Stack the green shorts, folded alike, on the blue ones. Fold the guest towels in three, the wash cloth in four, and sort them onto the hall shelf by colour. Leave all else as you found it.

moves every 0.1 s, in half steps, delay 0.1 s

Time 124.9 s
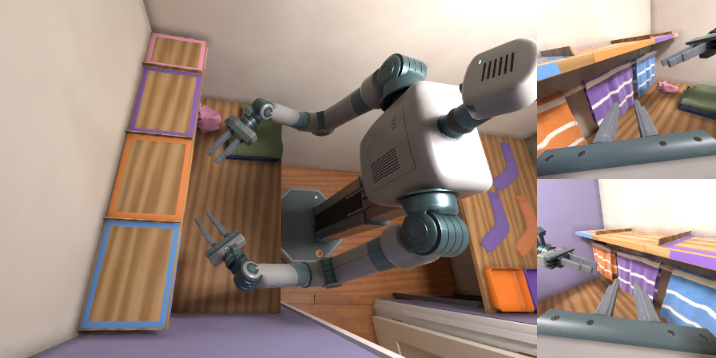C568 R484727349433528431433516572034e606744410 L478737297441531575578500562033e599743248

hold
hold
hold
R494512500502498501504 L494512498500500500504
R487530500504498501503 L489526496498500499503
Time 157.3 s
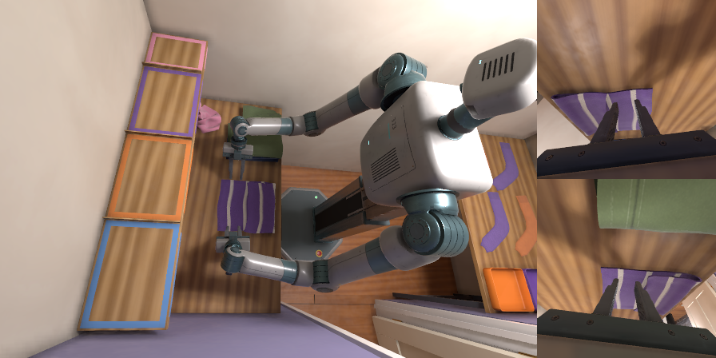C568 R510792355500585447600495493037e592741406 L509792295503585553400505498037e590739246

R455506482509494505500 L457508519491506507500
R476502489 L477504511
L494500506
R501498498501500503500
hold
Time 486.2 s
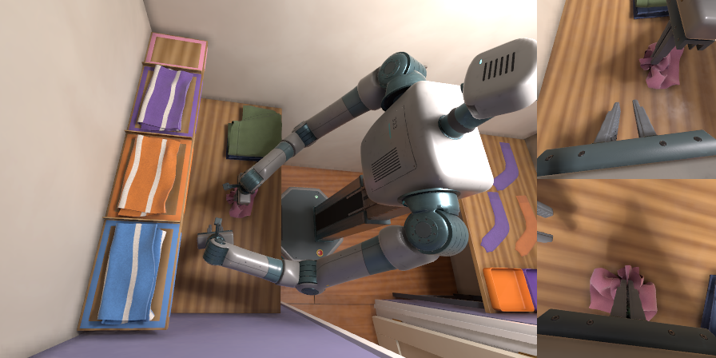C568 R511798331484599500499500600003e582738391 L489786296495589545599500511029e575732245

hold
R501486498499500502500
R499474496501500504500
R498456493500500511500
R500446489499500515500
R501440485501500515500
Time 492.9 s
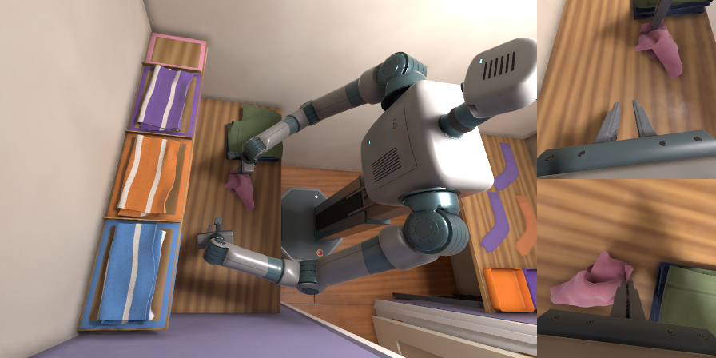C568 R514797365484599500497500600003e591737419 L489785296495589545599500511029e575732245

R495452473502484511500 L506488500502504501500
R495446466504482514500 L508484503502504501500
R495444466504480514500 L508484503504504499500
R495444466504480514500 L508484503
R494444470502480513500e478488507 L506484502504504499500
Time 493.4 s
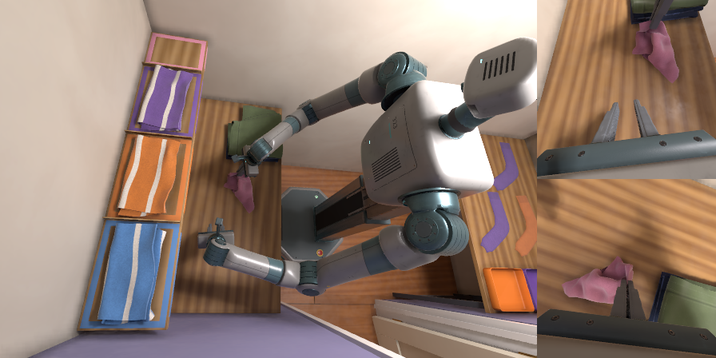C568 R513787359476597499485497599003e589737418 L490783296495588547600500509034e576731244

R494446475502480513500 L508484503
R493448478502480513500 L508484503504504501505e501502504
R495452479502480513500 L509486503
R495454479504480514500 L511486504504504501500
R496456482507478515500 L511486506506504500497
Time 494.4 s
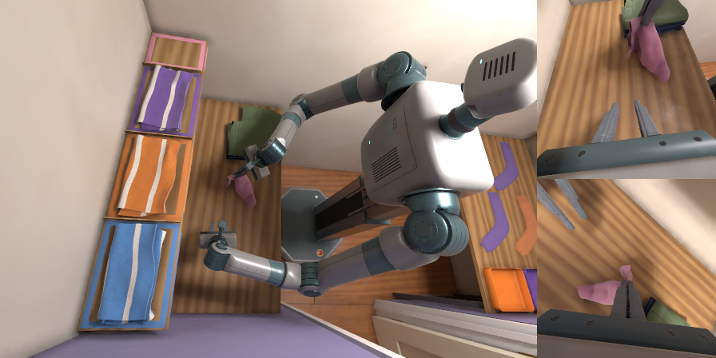C568 R509765348455589497453479586003e580732421 L493777298499583555600500502036e576732243

R495456485514472515500 L511484512510506501500
R495460485514472515500 L510482514508506501504
R494458487514472515500 L510482514509506499500
R494460487516474514500 L512484515511506500500
R494458487516474514500 L512484515511506500500
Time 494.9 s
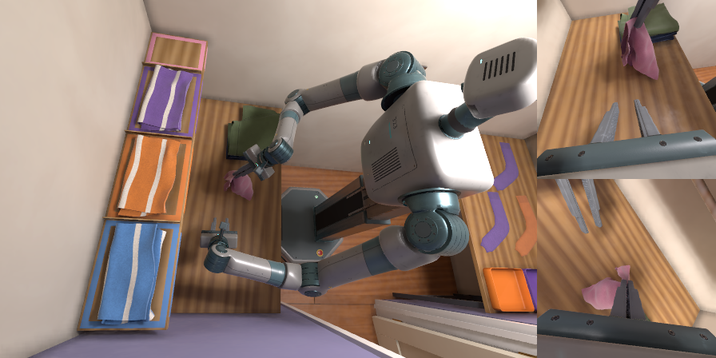C568 R508756345447584496440466572003e573727422 L495774301501579561600500498036e577732243

R496460488514472514500 L513484517511504500500
R495462490514472515500 L513482517511504500500
R498464489514472515500 L513484517511504500500
R498462489514474515500 L512482519510506501500
R498462489514472514500 L512482519508506501503
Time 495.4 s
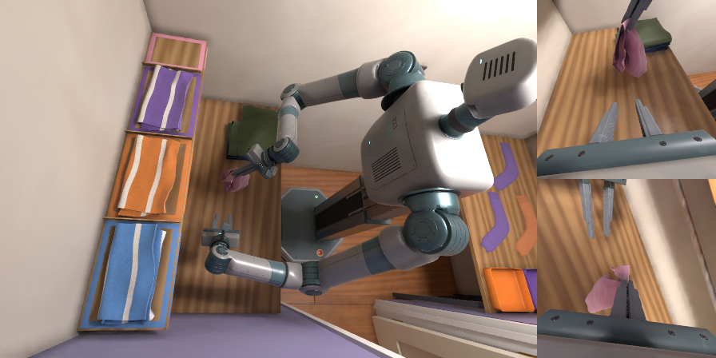C568 R506747342437578492431449551003e568723425 L498770305504573568600500494040e578733244

R497464490516472514500e472470518 L514484522509506499500
R498470493514474514500e474470520 L514486520509504499500
R499474496511478512500e481474519 L511488517509504499500
R499480497507484509500 L509488512506504500500
R501488498504490506500 L506492508
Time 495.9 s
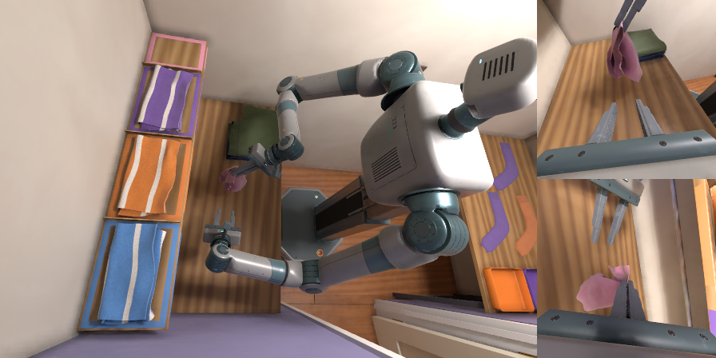C568 R505740340432572487428437531003e562717428 L500767309507569572600500490043e578734245

hold
hold
hold
hold
hold
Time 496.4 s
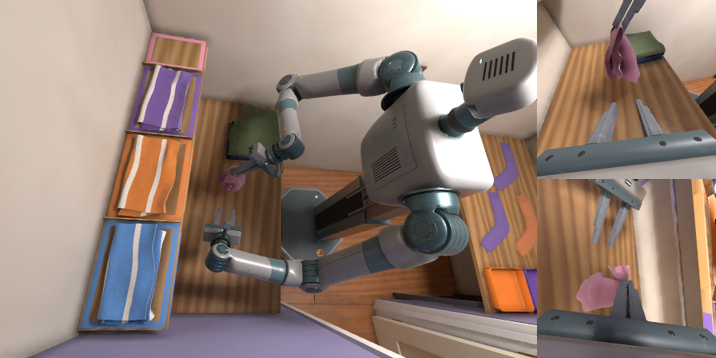C568 R505739340431571486429436528003e562716430 L500767310508568573599500489043e578733246

hold
hold
hold
hold
hold
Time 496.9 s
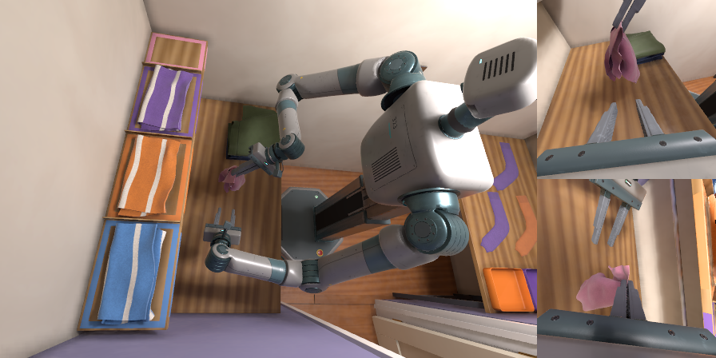C568 R505739340431571486429436528003e562716430 L500767310508568573599500489043e578733246

hold
hold
hold
hold
hold
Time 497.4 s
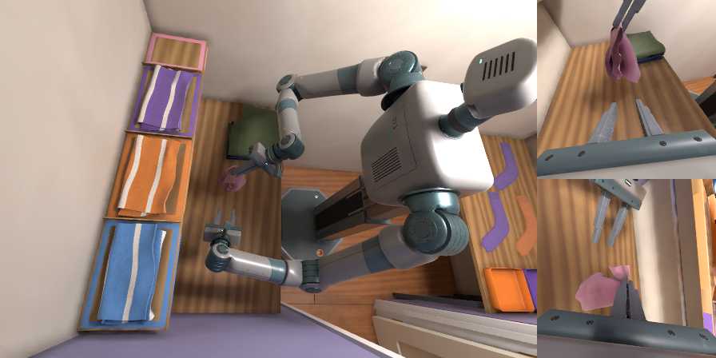C568 R505739340431571486429436528003e562716430 L500767310508568573599500489043e578733246

hold
hold
R504498501502500501500
hold
hold
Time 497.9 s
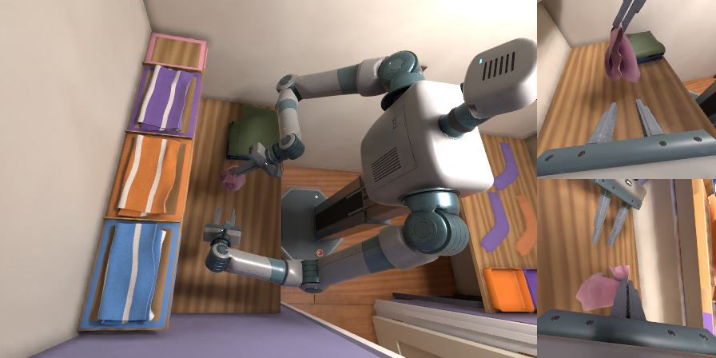C568 R505739340431571487429435527003e562716429 L500767310508568573599500489043e578733246

hold
hold
hold
hold
hold
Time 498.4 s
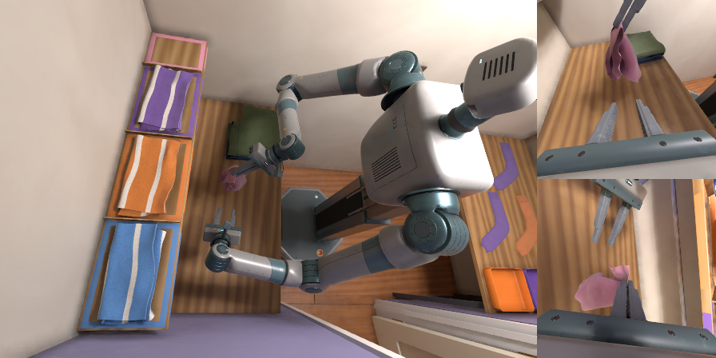C568 R505739340431571487429435527003e562716429 L500767310508568573599500489043e578733246

hold
hold
hold
hold
R498498499496504501500 L499500496497496501500
R494498500491510501500 L496502492496494501503
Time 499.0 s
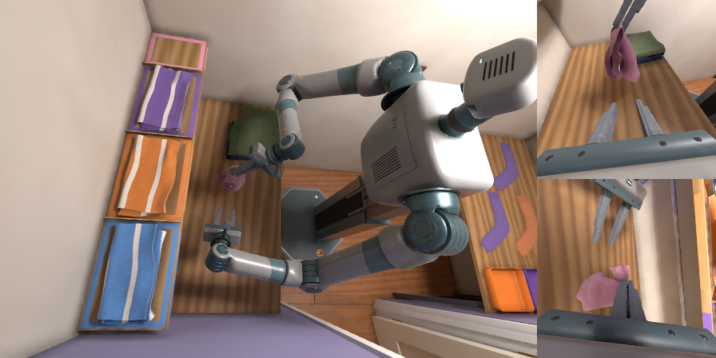C568 R505739340431571487429435527003e562716429 L500767310508568573599500489043e578733246

R490498499485516501500 L495508485494490500500
R488498498481522500500 L492510480492486499496
R485500499478524501500 L492514476489484500500
R484500498478524501500 L490514475487484500500
R484500497478524501500 L491512478487484500500
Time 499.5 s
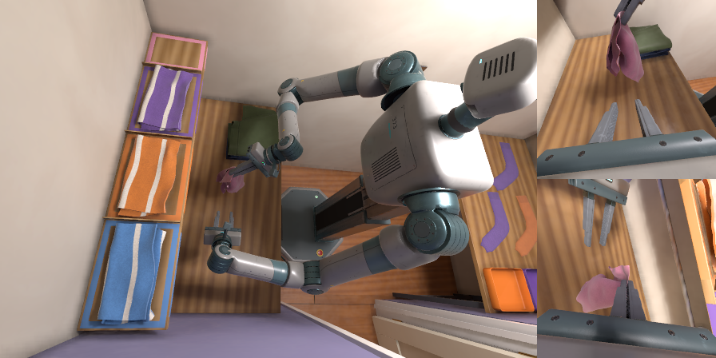C568 R502740340429569488433439543003e564719427 L498769306502572569600500498040e580734244

R484498497478526503500 L490512480487484500496
R484498497478526503500 L490512480487484500500
R484498497478526503500 L488512481489484500500
R484498497478524501500 L490512481489484500500
R486500497477524500500 L490514480487484500500
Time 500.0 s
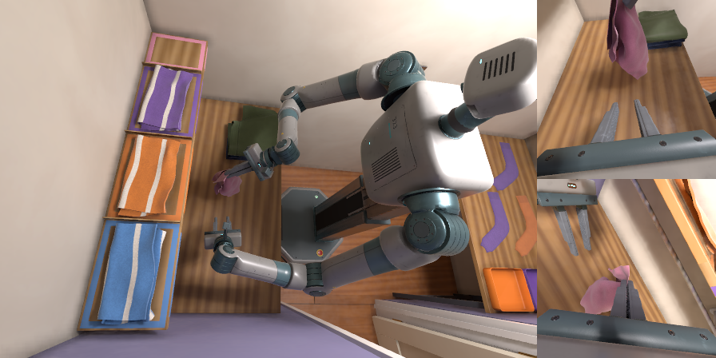C568 R498740339426567490443447563003e568724422 L496772302495578563600499509036e582735243

R487500495477524500500 L491512478488484498500
R487500495478526501500 L491512478488482498503
R487500495478526501500 L492512480488482498500
R487500495478526501500 L492514480488482498495
R487500495478524501500e510512472 L492512480489482496500
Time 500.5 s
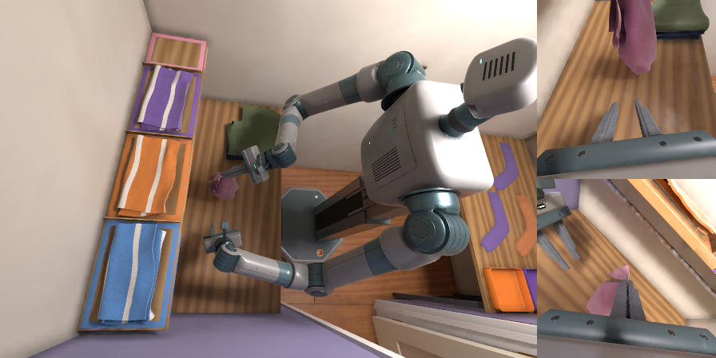C568 R495740338425566493458460581003e572729415 L493775297488583554597500522039e584735243

R485500495478524501500e506510470 L491512482491482497500
R487500495479526499500 L491512482491482497500
R487500495477526498500 L491514482489484496500
R487500495477526500500 L492514480489484496500e495502515
R485500495478524501500 L494512481489482496500
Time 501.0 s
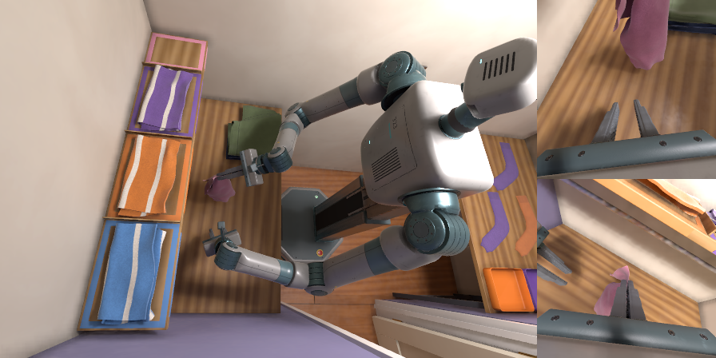C568 R491741336424565497477477595003e575732408 L491779292483588544593499537034e584736243

R485502495478524501500 L494512481489482496500
R487502493479524499500 L493512483489482496500
R489500494481522500500 L493510485491486497500
R494500494485516499500 L495508490494490498500
R501508498492510497500 L498504493496494499500
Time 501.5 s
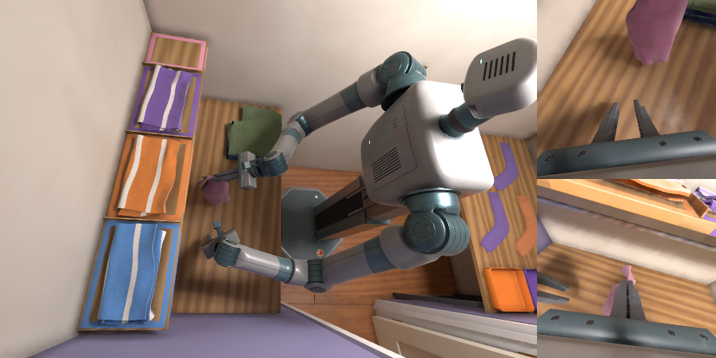C568 R487741334425566500495494600003e577735399 L489782287481592535587500549034e583736246

R511518498498504493500
R522530497500500489500
R529540497499500485500
R530544498500500483500
R533546497500500483500e508504496
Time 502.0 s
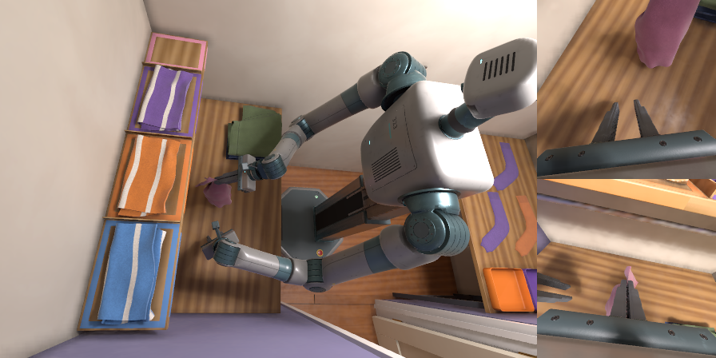C568 R489747333429570501499497600003e580736396 L488783286481593533586500551034e583736246

R535544497500500483500
R539544499500500483500
R540542499500500483500
R540542499500500483500
R542542500500500483500
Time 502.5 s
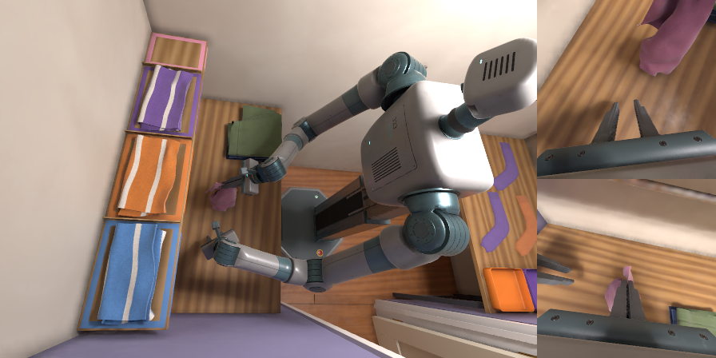C568 R496756333438578501499497600003e583738395 L488783286481593533586500551034e583736246

R542542500499500485500
R542540500499500485500
R542540502499500485500
R542540502499500485500
R542540500499500485500
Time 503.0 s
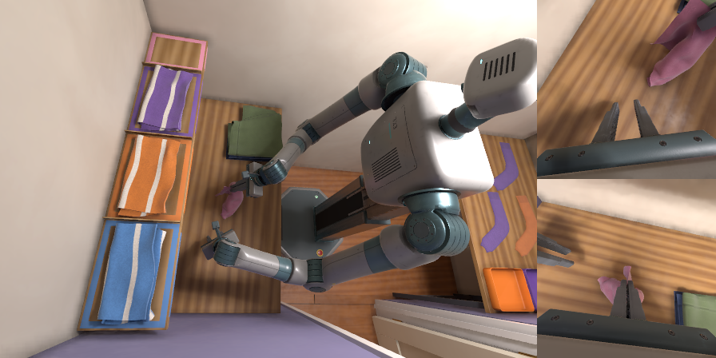C568 R506767332449586501499498600003e588740395 L488783286481593533586500551034e583736246

R542540500499500485500
R542538500501500485500
R542538502501500485500e516504503
R544538503498500487500e516504503
R544538503498500487500
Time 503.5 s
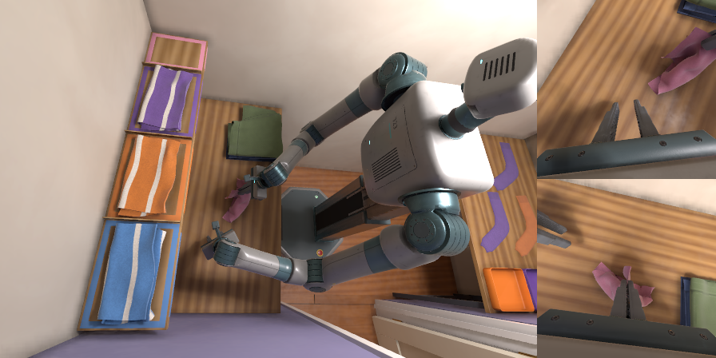C568 R515776332460592501498498600003e593742394 L488783286481593533586500551034e583736246

R544536501499500485500
R544534501500500487500
R544534501500500487500
R547534500500500489500
R549534500500500489500
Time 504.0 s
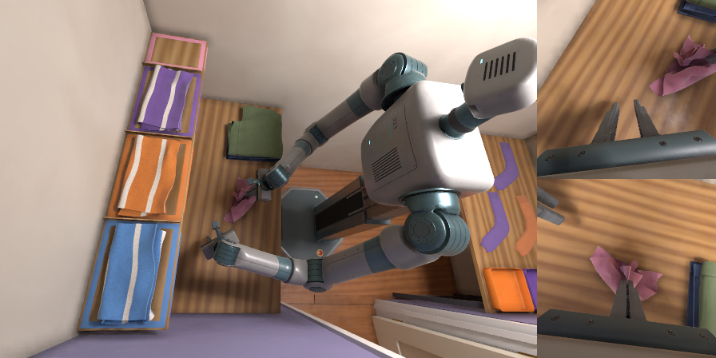C568 R524784332469595501498499600003e598744395 L488783286481593533586500551034e583736246

R551532501499500491500
R551530501499500491500
R549528498501500492500
R549526498501500492500
R549522498500500494500
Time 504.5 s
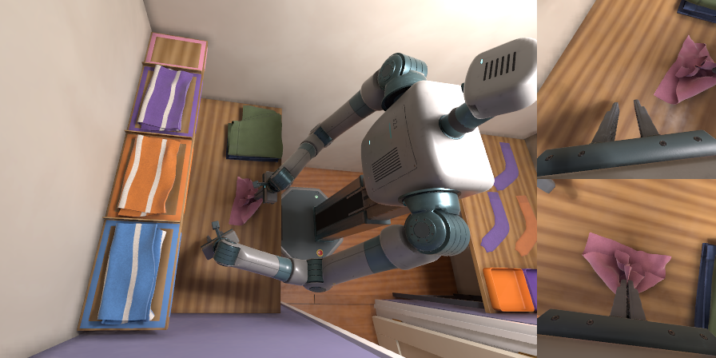C568 R535792332476597500498499600003e605745395 L488783286481593533586500551034e583736246

R549520498500500494500e527504507
R543516498499500496500e521504507
R534510499
R521504501
hold
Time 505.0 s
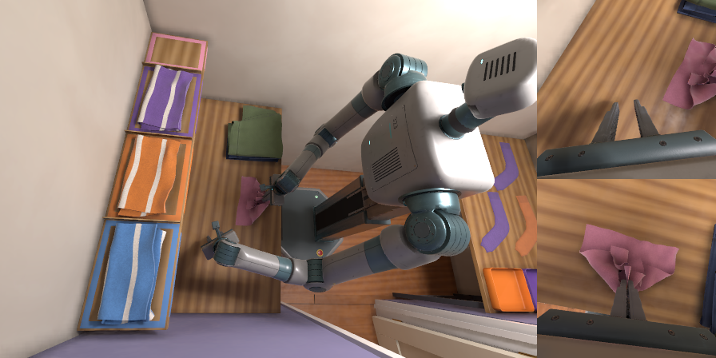C568 R545797332481598500498499600003e611747396 L488783286481593533586500551034e583736246

hold
hold
hold
Re480496514
Re463492527
R499500502e455488533
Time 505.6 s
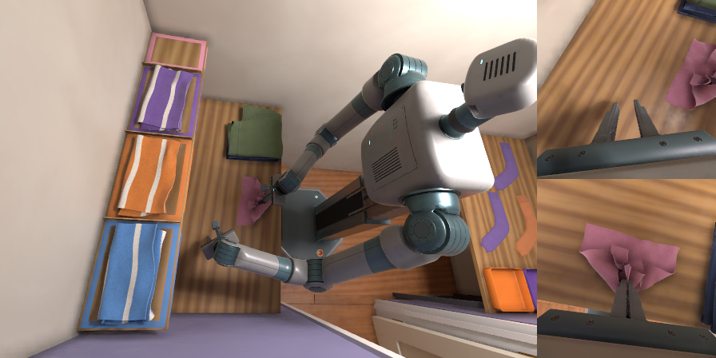C568 R547797332481598500498499600003e611747397 L488783286481593533586500551034e583736246

Re467492522 L501498503
hold
hold
hold
hold
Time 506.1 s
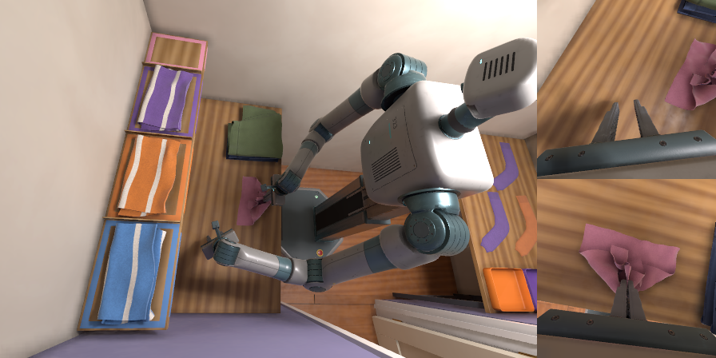C568 R546797332481598500498499600003e606745401 L488783286481593533586500551034e583736246

R502496501500500500510
R501496503500500500523
hold
R501494503500500500525
R499484502499504502500 L507498505500504500500
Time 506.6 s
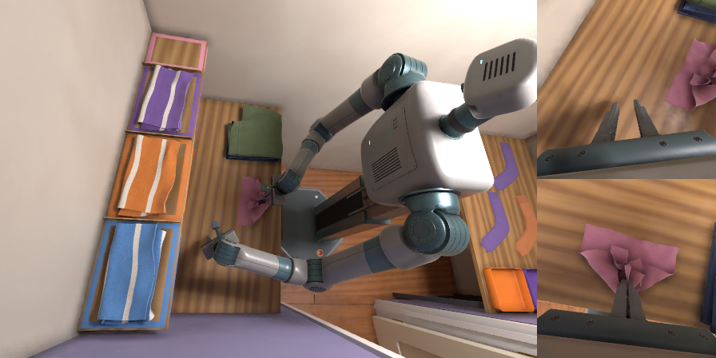C568 R546797332481598500498499600003e605745401 L488783286481593533586500551034e583736246

R495470502500506506529 L513500511500508500500
R487456506499510510500 L519504517498514499500
R482448509497512514500 L526506522498518499500
R477456511495516513500 L528506523496520501500
R477472511493522508500 L529508521496520501500
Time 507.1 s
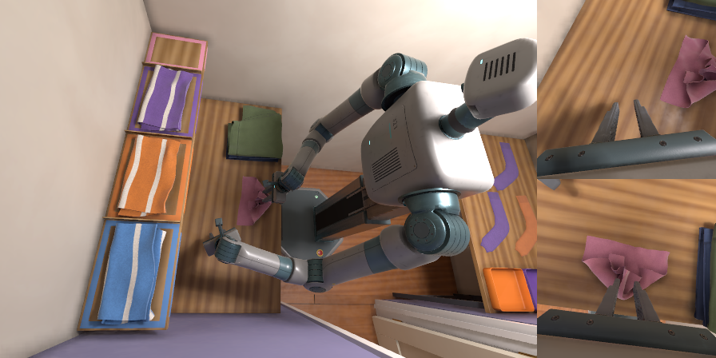C568 R544789333475597501505501600032e606745401 L491784289484593533590500543034e583736246

R476486515490528503500 L527508520496518499500
R477492517486532497505 L527508520498516499500
R477496522484534497500 L527508520498514499500
R476498526483534494500e506500500 L529508521498514499500
R474498531485534495497e505500504 L528506523498514499500
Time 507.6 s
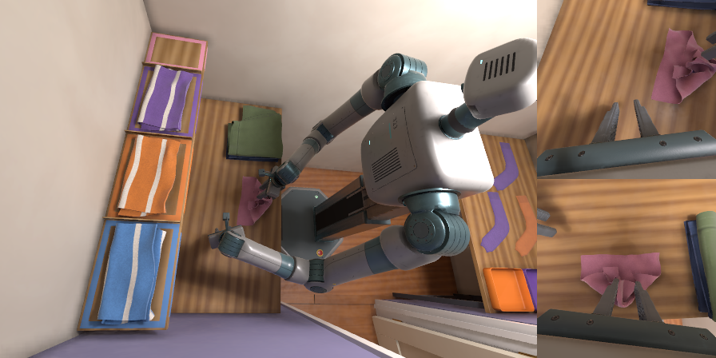C568 R538786336474597497528510596037e608746400 L497786294488594533595501531034e585737246

R473498533483536494500e506500502 L528506523498516499500
R475500534482536496507 L527506520496516499500
R477498530482536496500 L525506519496514499500
R479498531485534495500 L524506517498514499500
R479498529485534495500 L524506517498514499500
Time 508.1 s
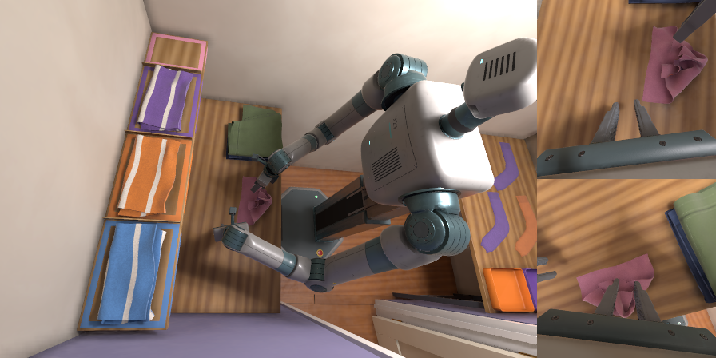C568 R532786343477597491554520582034e610746400 L503788298493595532598501520034e586737246

R480500527486534493500 L523506514498514499500
R484502522484534490500 L519504513498512499500
R484502520483532488500 L519506513499510497500
R487502519484532484500 L519506511499510497500
R487502519484532484500 L519506511499508497500
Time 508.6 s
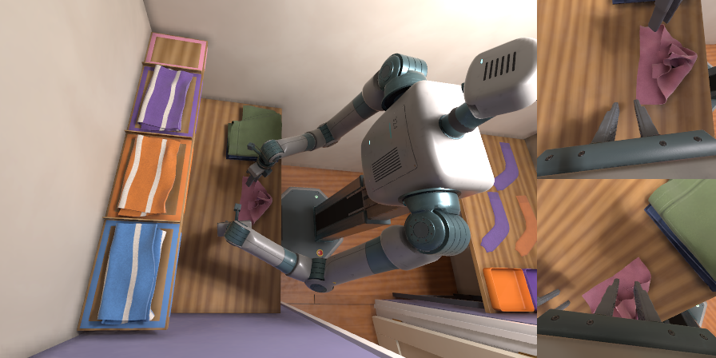C568 R527787349482597484575524562034e612747397 L507790302497595531600500510034e586737246

R488504517485532482500 L518506510500508500500
R490506518485530482500 L517506512500508500500
R490506516485530482500 L517504512500508500500
R490508516484530484500 L515504512499508497500
R490510516484532484500 L515504512499508497500
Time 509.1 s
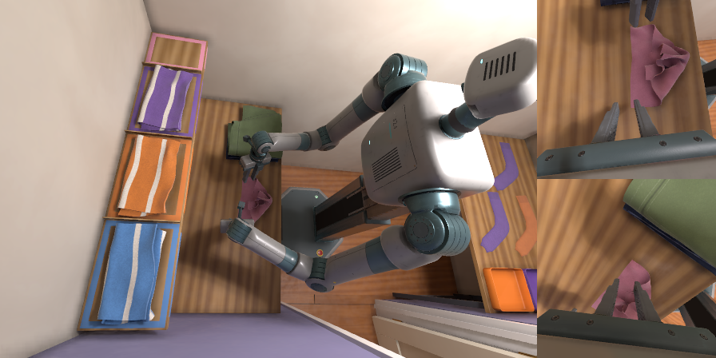C568 R524788352491597476590518539034e609746392 L511792304500595531600499503034e587738247

R489510513484532484500e485498488 L515506512498508499500
R489510513485532482500 L516506510500508500500
R492510512485530482500 L514506509500508500500
R492512510485530482500 L512506508501506498500
R494514511484532484500 L513508507499506497500
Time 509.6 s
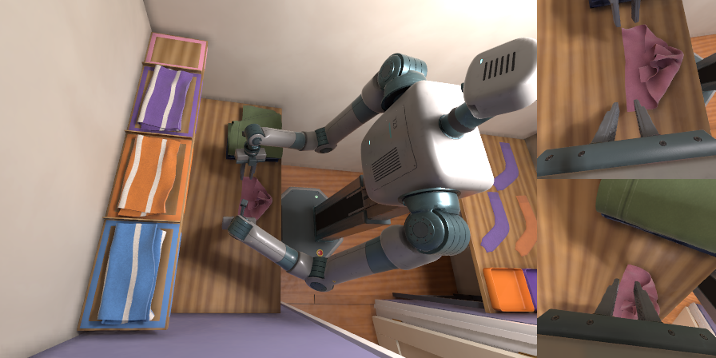C568 R521791355497594465599508514034e606746389 L514793306503595530600498497034e587738247

R494514511484530484500 L513506507499508497500
R497510509488526487500 L511504506
R498508506491520488500 L509502505500506500500
R499504502
hold
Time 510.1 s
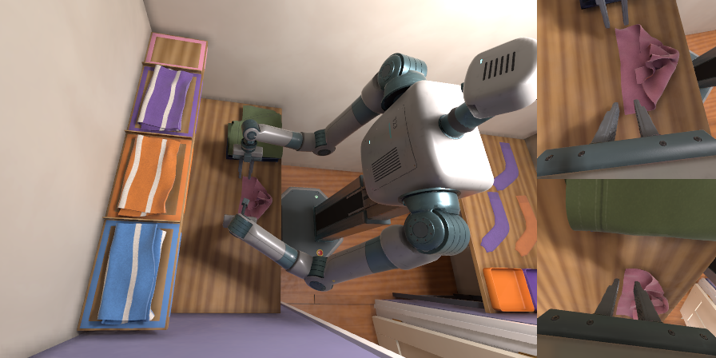C568 R520794357500590456600497493034e605745386 L516795308505595529600497492034e587738248

hold
hold
R502502501 L502504501
R503508499 L502508501
R505516498 L502516501
R505522498 L501520503
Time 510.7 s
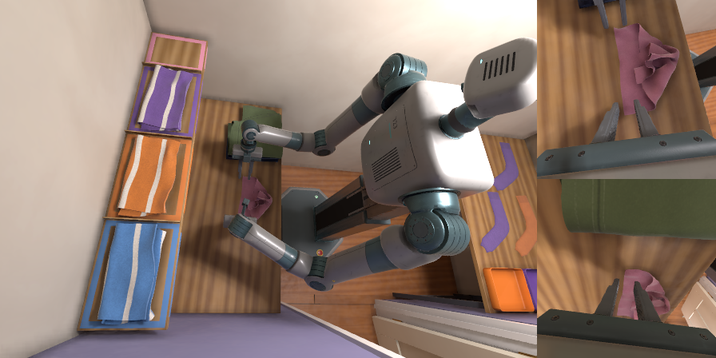C568 R520795357500590456600496492034e605745385 L516796308505595529600497492034e587738248

R506524496 L501524503
R506524496 L503524503498500499500
R506520496 L502520501e502502513
R505516498 L502516501
R503508499499500502500 L502510501
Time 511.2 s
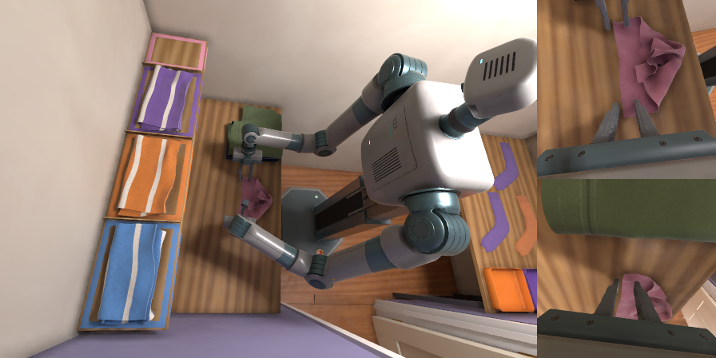C568 R521800356500590456600496492034e606746385 L516801308506596529600496492034e588738249

hold
hold
L503498499
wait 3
R503500499
R501502498 L501500503
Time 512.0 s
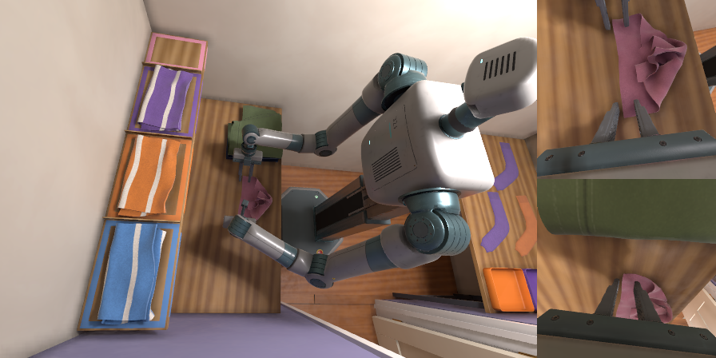C568 R521801356499590456600497492034e606746385 L516803308506596529600496492034e588739250

L501504503
R501502498 L503504503
R501504498 L503504503
R503504499 L503504503
R503504499
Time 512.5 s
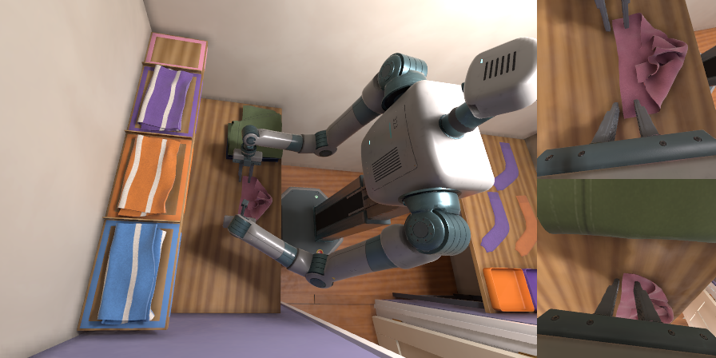C568 R521802355499590456600497493034e606746385 L516803308506596529600496492034e588739250

R501504498
R503506497500500500496 L504502501500500500495
R507504498 L506502500
R509504499500500500492 L508502501502500501493
R509504499 L508504501
R509504499500500500490 L508504501500500500492
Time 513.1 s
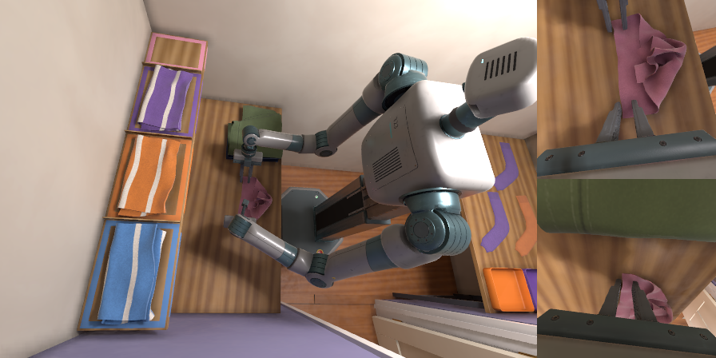C568 R521803355500590456600497493025e607746384 L517803308506596529600496492024e588739250

R511502500 L511504500
R508504501500500500497 L511504500500500500495
R509504499 L511504500
R508504501502500501496 L509504499500500500497
R511504500 L511504500
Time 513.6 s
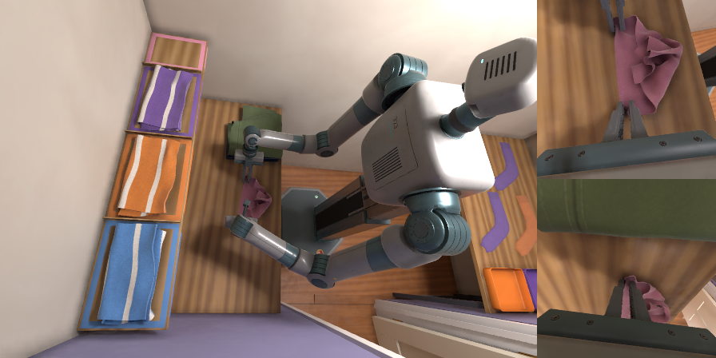C568 R522803355499590455600497493013e608746384 L518803308506595529600497492012e590739249

R510504501500500500497 L509504499500500500497
R510504501 L511504498
R508504501500500500495
R510504501 L509504499
hold
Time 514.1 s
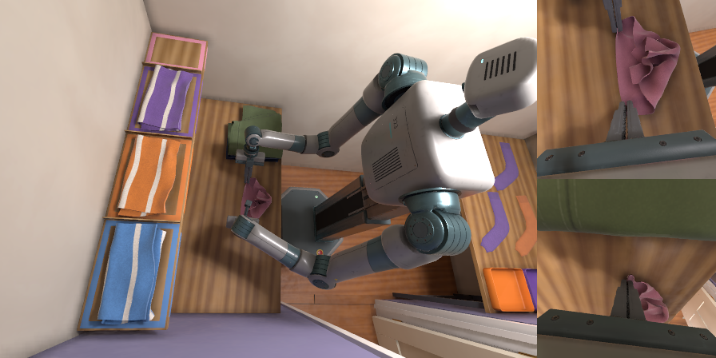C568 R524802355499589455600497493002e609746384 L519803308505595529600497492005e591740249

hold
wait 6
R504502501 L504502499
R504498501 L504500499
R504496501 L504496499
R502492501 L504492499
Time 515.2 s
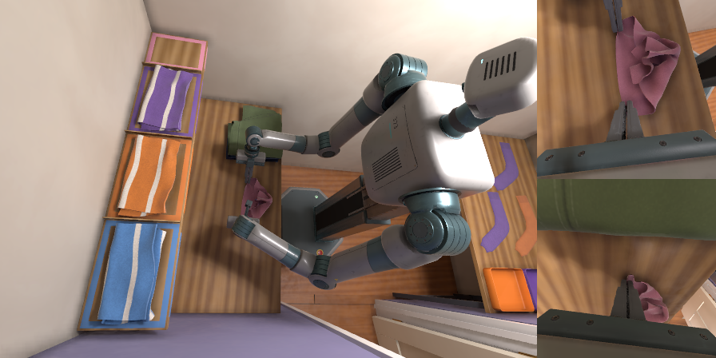C568 R524802355499590456600497493002e610746384 L520803308506595529600497492004e591740249

R502490501 L503490499500500500495
R500488500 L500488500
R497484501501500503500 L497484501499500502500
R493478502501500504500 L496478501498498506500
R487466502502500507500 L493466502499498508500
